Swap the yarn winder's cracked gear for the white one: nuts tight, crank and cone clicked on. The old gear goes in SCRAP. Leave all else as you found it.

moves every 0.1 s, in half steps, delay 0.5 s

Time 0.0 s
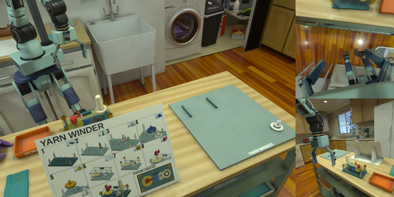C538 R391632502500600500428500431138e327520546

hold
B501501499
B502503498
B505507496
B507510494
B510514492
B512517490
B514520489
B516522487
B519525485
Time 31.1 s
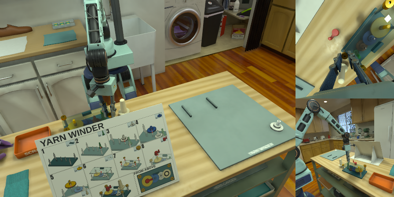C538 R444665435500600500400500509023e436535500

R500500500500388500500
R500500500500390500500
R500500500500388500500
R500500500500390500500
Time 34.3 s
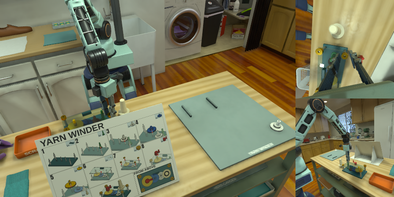C538 R445665435500600500571500430036e416537495

R500502500502610501500
R500502500502608501500
R500500500500610500500
R500498500499610502500
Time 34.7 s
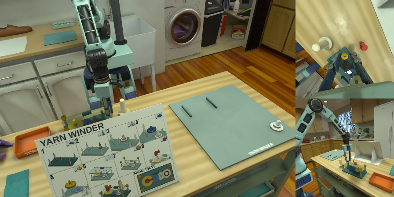C538 R445665435500600500496500400036e423536497

R500500500500610500500
R500500500500612500500
R500500500500610500500
R500500500500610500500
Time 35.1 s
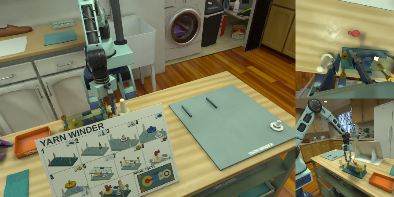C538 R445665435501600501423501436036e430535498

R500502500500608500500
R500502500500610500500
R500500500500608500500
R500498500500610500500
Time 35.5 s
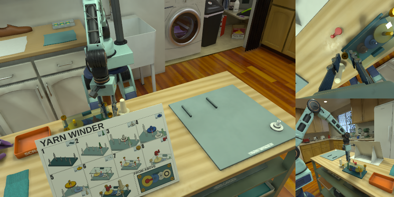C538 R444665435501600500401501515036e437535499

R500500500502610501500
R500502500502608501500
R500500500499608502500
R502500501499610502500
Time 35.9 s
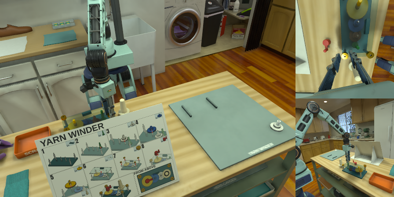C538 R444665435501600500445501583036e444536501

R502500501500610500500
R500500500500612500500
R498500501500610500500
R500500500499602502500
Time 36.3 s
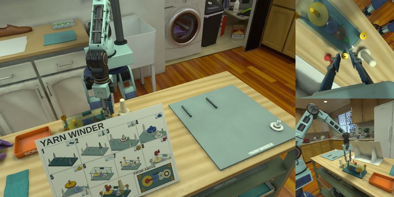C538 R444665435500600500525500597036e451538501

R500500500500564500500
R500500500500524500500
hold
hold
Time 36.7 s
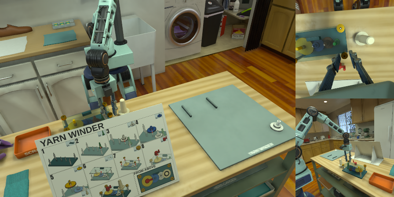C538 R445665435500600500589500547036e459541503

R500500500500498500481
hold
hold
hold
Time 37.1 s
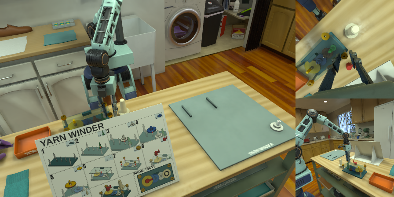C538 R445665435500600500600500498036e464543504

hold
hold
R500500500500492500500
R500500500500454500490
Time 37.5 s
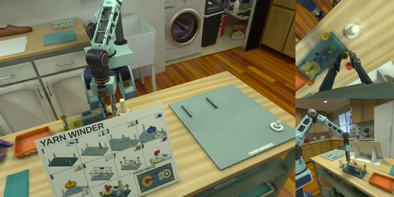C538 R444665435500600500600500499026e464543504

R500500500500412500500
R500500500500392500500
R500500500500390500500
R500500500500392500500
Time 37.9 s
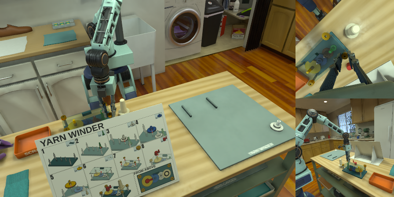C538 R444665435500600500600500499023e464543504

R500500500500388500500
R500500500501388498500
R500500500501390498500
R502502501500392500500
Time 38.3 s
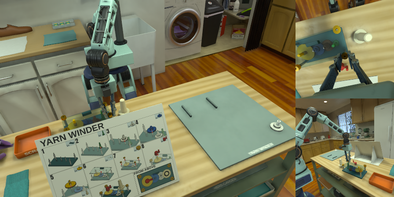C538 R444665435499600500585501552023e459540503

R502502501500392500500
R500502500502390501500
R500502500502390499500
R502502501501388498500
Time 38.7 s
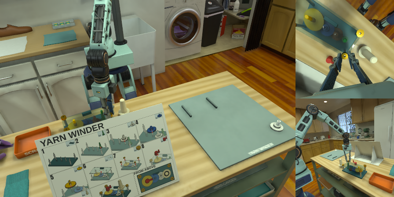C538 R444665435500600500519501598023e451537502

R502502501500392500500
R502502501500392500500
R502502501500388500500
R502502501502392501500
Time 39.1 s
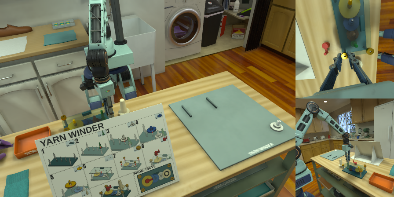C538 R444665435500600499441500580023e444536501

R502502501502390501500
R502502501500388500500
R502502501501392498500
R502502501501390498500
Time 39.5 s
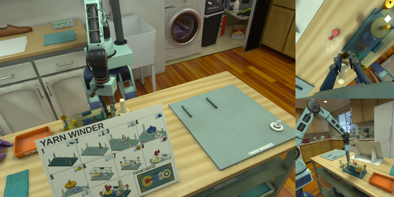C538 R444665435500600499400500508023e436535500

R502502501500390500500
R502502501500390500500
R502502501501392498500
R502502501501388498500
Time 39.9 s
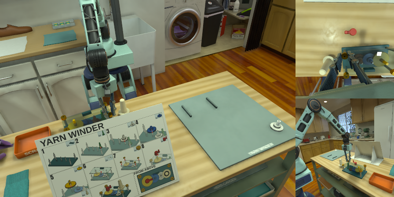C538 R445665435500600500427500432023e430535498

R502502501500390500500
R502502501500388500500
R502502501502392501500
R502502501502390501500
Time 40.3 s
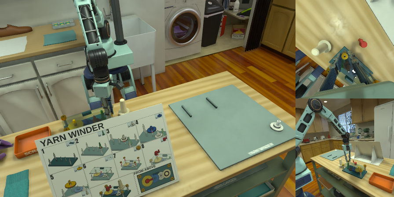C538 R445664435500600500501500400023e423536497

R500502500501392498500
R500502500501390498500
R500500500500396500500e457518489
R500496500500438500500
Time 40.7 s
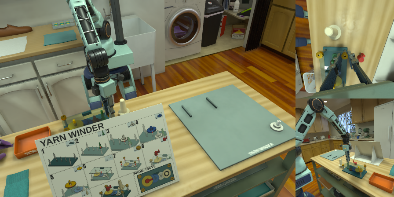C538 R445664435500600500575500434023e416537496

R500490500501478498500
hold
hold
R500500500
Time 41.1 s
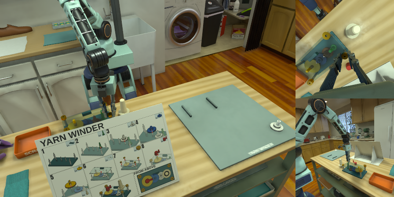C538 R444664435499600500599501513023e408540494

hold
R500496500500508500500
R502482499500540500500
R508470500500574500500
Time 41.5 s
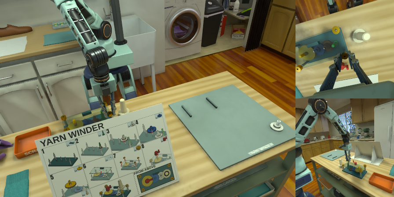C538 R444663435500600500592500540023e403541493

R522480503499594502500
R534496504501600502500
R541510504500602500500
R540514506500604500500
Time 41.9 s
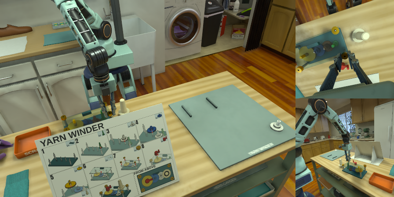C538 R444662435500600500594500533023e404541494

R538516505500606500500
R539518503500604500500
R541520504500608500500
R539522503500608500500
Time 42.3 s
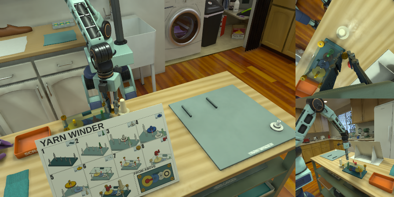C538 R450659436499600501593501464023e412537496

R536524505500606500500
R534528504500604500500
R530534503499606502500
R526538504499606502500
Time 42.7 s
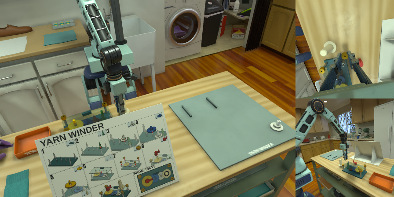C538 R459663437500600501539501408023e423537495

R518540501498604499500
R511540499498596499500
R504536499500560500500
R500526500
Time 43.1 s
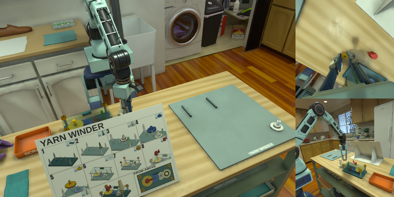C538 R467669438500600501461501408023e435539494

R498512501
hold
hold
R500500500500500500515
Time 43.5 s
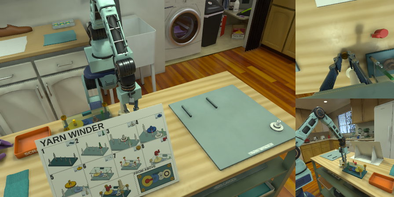C538 R470678438500600500409500458023e445543492

hold
hold
hold
R500496500500504500500
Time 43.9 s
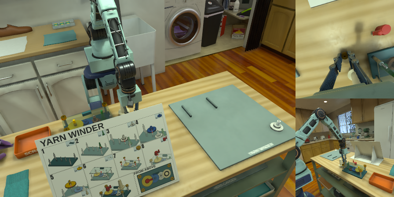C538 R470680438500600500408500461023e447545491

R500478500500528500500
R498456499500556500500
R490438497500580500500
R476432495500596500504
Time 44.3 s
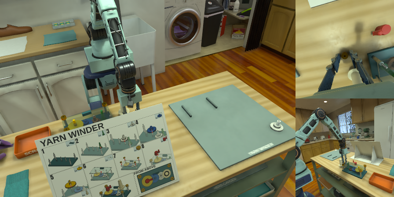C538 R470681438500600500408500461038e447545491

R460438488500602500500
R443452481500604500500
R434468476500602500500
R429476472502604501500
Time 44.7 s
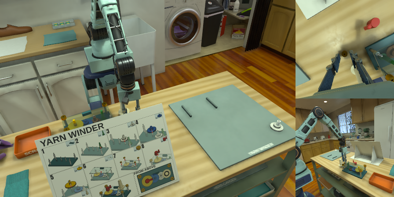C538 R470674438500600500401500489038e448542494

R425482471502604501500
R422488474499602502500
R422490474499602502500
R421490472500602500500
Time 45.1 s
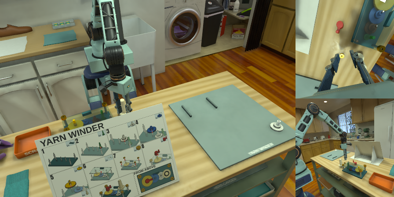C538 R460662434501600499421501561042e448536502

R421490470500602500500
R421490470499604502500
R427490472499602502500
R427492473500602500500
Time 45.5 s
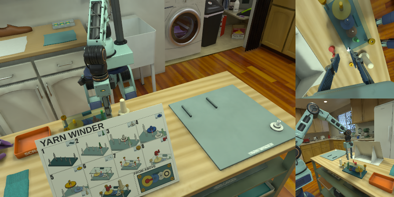C538 R443658429500600500488500599042e447537501

R423492472500600500500
R419494471499602502500
R421500472499600502500
R425508473500596500500
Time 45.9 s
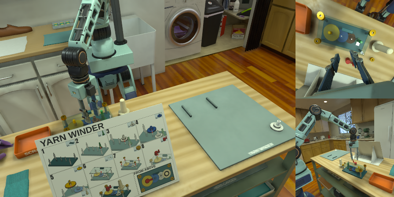C538 R426656422500600500562500579042e447540496

R449518482500572500500
R473524494499548502500
R492520500499524502500
R499512502
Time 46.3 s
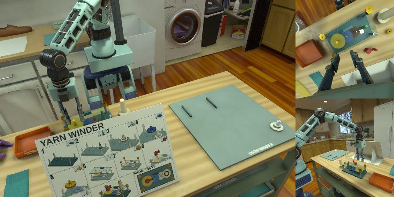C538 R409654416500600500599500513042e446547489

R500506500
hold
hold
hold
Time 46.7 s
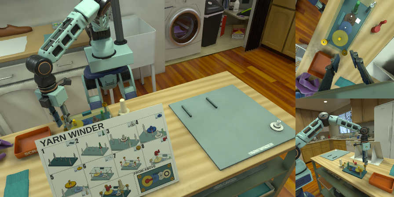C538 R399658413500600501594500465042e444554481

R499512502
R499524502
R500526500
R500520500
R500510500
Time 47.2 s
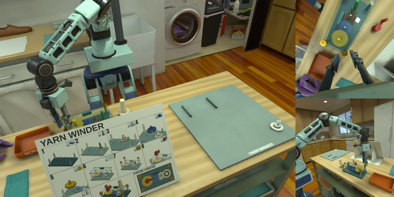C538 R399659413500600501593501464042e444555481

R500504500
hold
R500500500500500500474
hold
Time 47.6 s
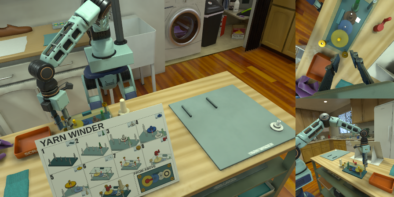C538 R399663414500600501593501464042e444557480

hold
hold
hold
hold
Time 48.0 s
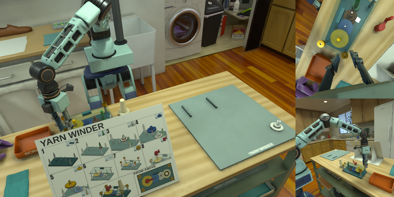C538 R399665413500600501593501464042e444557479

R498500501500492500500
R500500500500454500490
R500500500500412500500
R500500500500394500500
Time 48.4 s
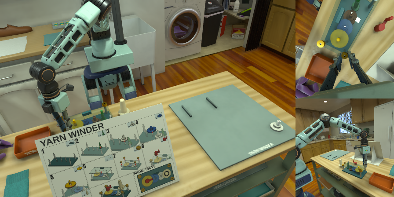C538 R399665413500600501593500464024e444557479

R500500500500392500500
R500500500500388500500
R500500500500388500500
R500500500501390498500
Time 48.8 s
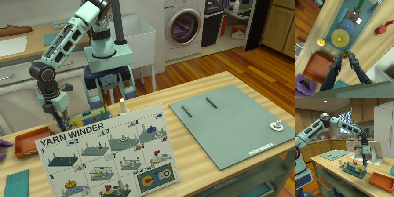C538 R399665413500600501598500478024e443557479

R500500500501388498500
R500500500501392498500
R500500500501388498500
R500500500501390498500
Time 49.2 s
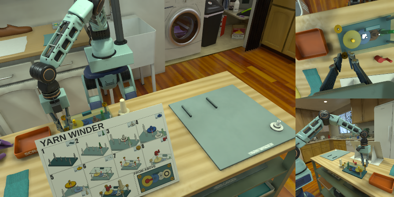C538 R399665413499600500582501557023e436552481

R500500500501390498500
R500500500500392500500
R500500500500390500500
R500500500500392500500
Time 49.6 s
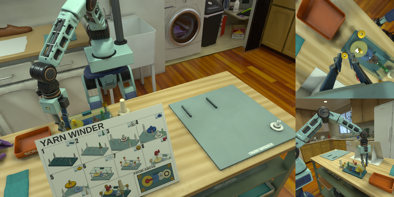C538 R399665413499600500513500599023e429549483

R500500500502388501500
R501500498502390501500
R501500498500390500500
R501500498500390500500
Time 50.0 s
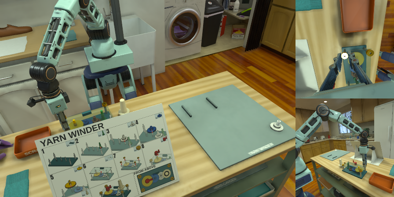C538 R399665413500600499435500576023e422547484

R502500499501390498500
R502502499501392498500
R502502499501390498500
R502502499501388498500
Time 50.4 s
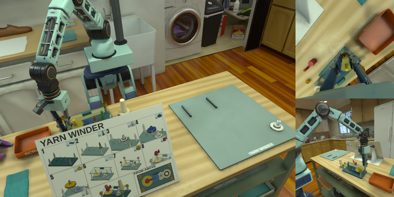C538 R399665413500600500400500502023e415546485

R502502499501388498500
R502502499501390498500
R502502499501390498500
R502502501501390498500
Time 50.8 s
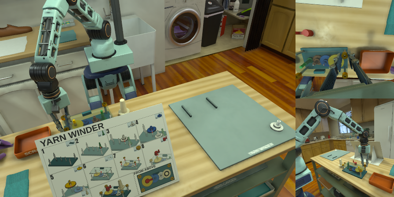C538 R399664413500600500431500428023e408546486

R502502501501388498500
R502502501501390498500
R502502501501390498500
R502502501500388500500
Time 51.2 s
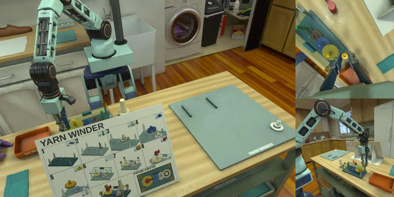C538 R399664413499600500508500400023e401547488

R502502501500398500500
R502502501500436500500e472516502
hold
hold
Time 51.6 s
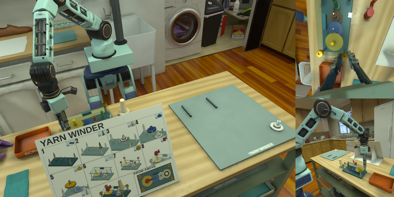C538 R399664413499600500579501438023e394549489

hold
R500502500501500498514
R500502500501500498512
hold
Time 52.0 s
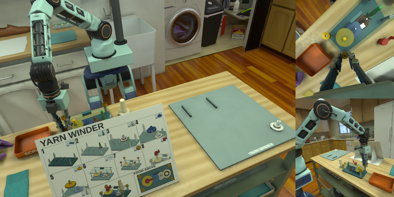C538 R399664413499600500600501503023e387552490

hold
R500500500499526502500
R500500500500570500500
R502500501500600500500
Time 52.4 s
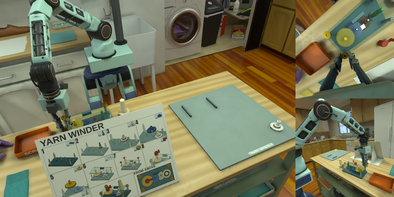C538 R399665413500600500600500505025e386553490

R498498499502608501500
R500498500500610500500
R500500500500612500500
R500502500500610500500
